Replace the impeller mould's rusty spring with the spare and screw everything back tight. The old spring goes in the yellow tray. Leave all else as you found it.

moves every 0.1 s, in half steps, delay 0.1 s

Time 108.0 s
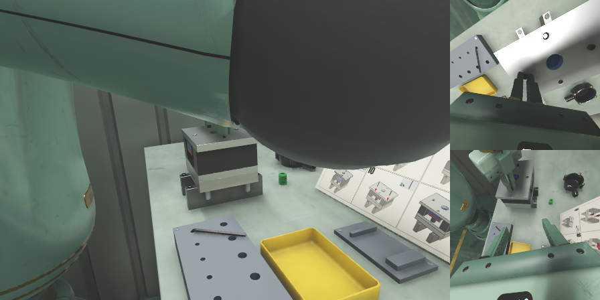C516 R532511357458570557581500559069e511495272 L498530388500600500526500596009e465487451

L497498497499396502500
L497498497499396502500
L497498497500396500500
L497498497500394500500
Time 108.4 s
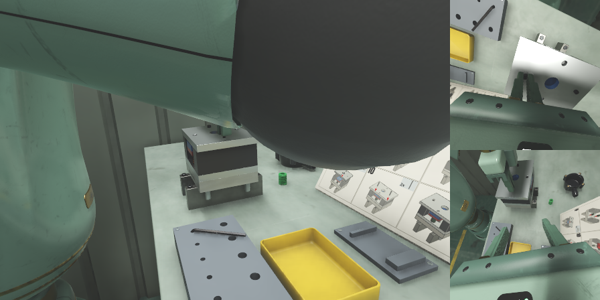C516 R532511357458570557581500559069e511495272 L498530388500600500449500586009e465479453

L497498497500394500500
L497498497499396502500e501468498
L497498497499396502500
L499498496500394500500
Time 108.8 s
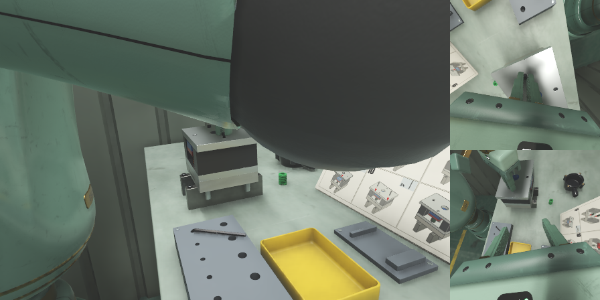C516 R532511357458570557581500559069e511496272 L498530388500600500401500513009e465469453

L499498497500394500500
L499498497498396499500
L499498497500396500500
L499498497500394500500
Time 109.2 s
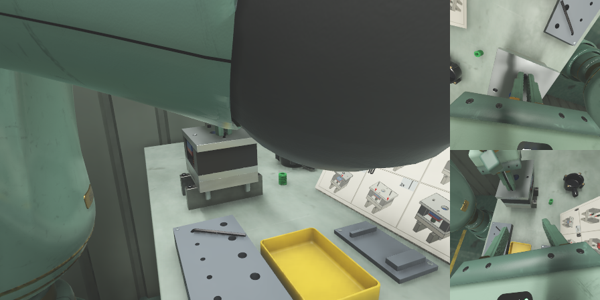C516 R532511357458570557581500559069e511496272 L498530388500600500416500446009e465463452

L501498498500394500500
L501498498500396500500
L501498498500396500500e497470491
L501498498499394497500
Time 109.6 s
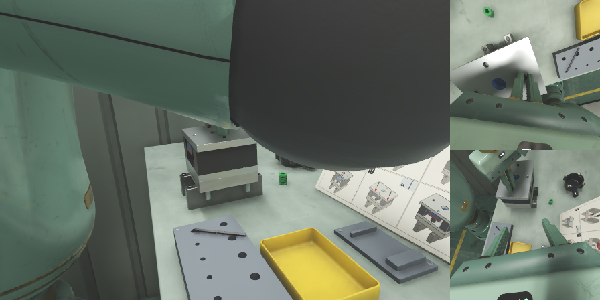C516 R531511357458570557581500559069e511496272 L498530388499600500481500402009e464454449

L501498498501394498500
L501498498500396500500
L501498498500396500500
L500498500500406500500
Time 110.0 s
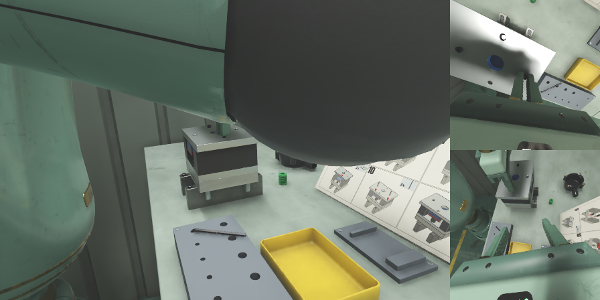C516 R532511357458570557581500559069e511495272 L498530388499600500557501418009e464447445

L500498500501428498500
L500498500501454498500
hold
hold
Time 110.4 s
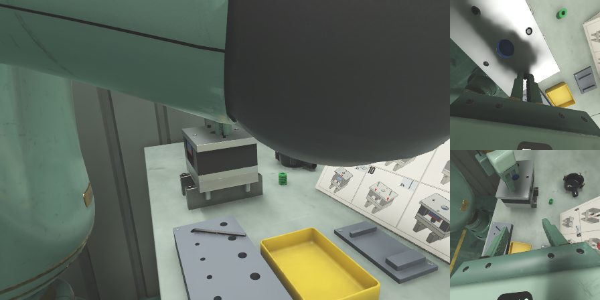C516 R531511357458570557581500559069e511495272 L498530388500600500588500453009e463441441

L498498499500500500500
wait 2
L500500500500500500514
L500500500500500500507
hold
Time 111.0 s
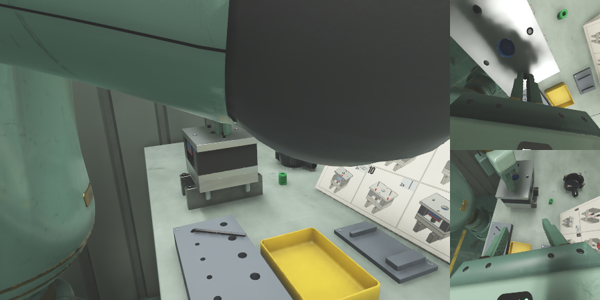C516 R532511357458570557581500559069e511495272 L498530388500600500589500454019e463440441

hold
L498500499500512500500
L498500499500534500500
L500500500500560500500
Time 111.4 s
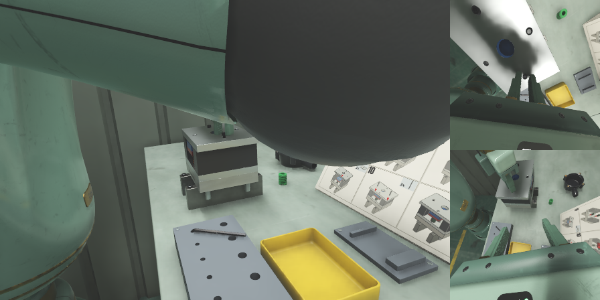C516 R532511357458570557581500559069e511495272 L498530388500600500587500451016e463441442

L500500500500586500500
L499498502500600500500
L497498501500604500500
L498500499500606500500
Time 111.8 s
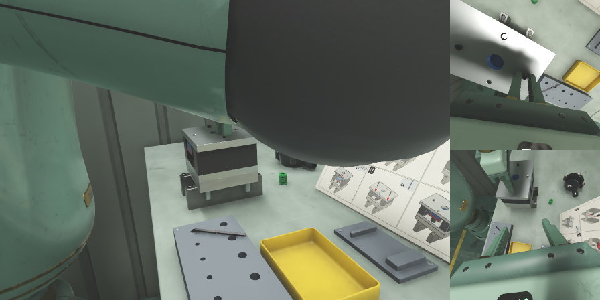C516 R532511357458570557581500559069e511495272 L498530388500600500535500406016e464449447

L498500499500606500500
L498498499500604500500
L498498499500606500500
L498500499500606500500
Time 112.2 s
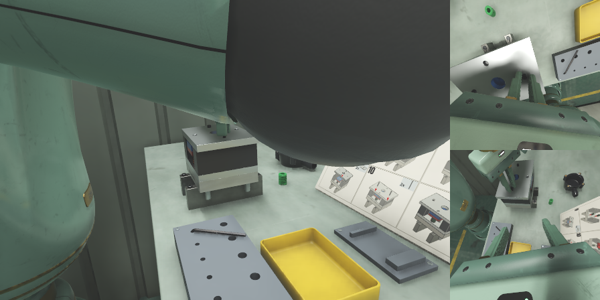C516 R532511357458570557581500559069e511495272 L498530388500600500456500410016e464458450

L500500500500604500500
L500500500500604500500
L498500499500606500500
L498500499501606498500
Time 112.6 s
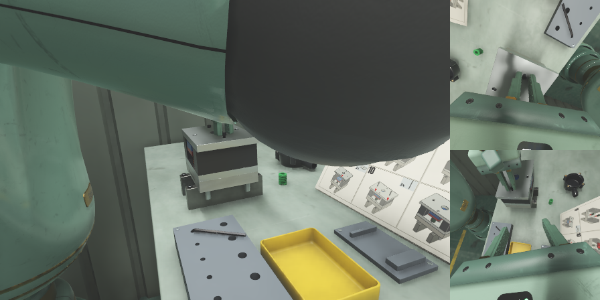C516 R532511357458570557581500559069e511495272 L498530388500600500408500460016e465464452

L500500500501606498500
L500500500500604500500e501542503
L498500499500604500500
L498500499500606500500
